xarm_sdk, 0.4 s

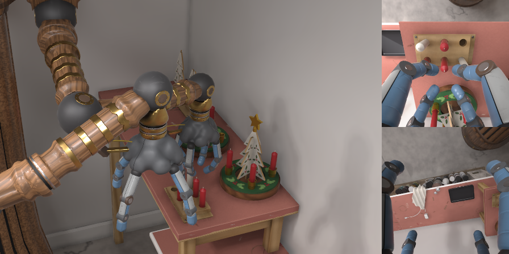R 677 -43 343, 0 0 -100, 0 100 0, 195, tips 0 -110 179, 109 0 179, 0 109 179, -109 0 179. L 522 380 139, 0 0 -100, -98 -21 0, 43, tips 0 31 179, 31 0 179, 0 -32 178, -31 0 179. Base. Camera 1312 -848 1147, -48 72 -51, 82 57 3
right.set_servo_cartesian([676.8, -42.9, 342.5, 180.0, -0.1, 180.0])
right.set_gripper_position(850)
right.move_thumb(0.0, -109.6, 178.9)
right.move_index(109.4, -0.1, 179.0)
right.move_middle(0.0, 109.4, 179.0)
right.move_ring(-109.4, -0.1, 179.0)
left.set_servo_cartesian([521.6, 379.7, 138.9, 179.9, 0.3, -78.1])
left.set_gripper_position(189)
left.move_thumb(0.0, 31.4, 178.9)
left.move_index(31.2, 0.4, 178.7)
left.move_middle(-0.3, -31.6, 178.5)
left.move_ring(-31.2, 0.4, 179.1)
base.move(0.0, 0.0, 0.0)

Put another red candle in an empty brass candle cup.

right.set_servo_cartesian([677.1, -42.3, 342.4, 180.0, 0.0, 180.0])
left.set_servo_cartesian([524.4, 374.0, 125.9, 180.0, 0.0, -78.2])
left.move_thumb(0.0, 30.9, 178.9)
left.move_index(31.2, 0.4, 178.8)
left.move_middle(-0.4, -31.7, 178.4)
left.move_ring(-30.6, 0.4, 179.0)
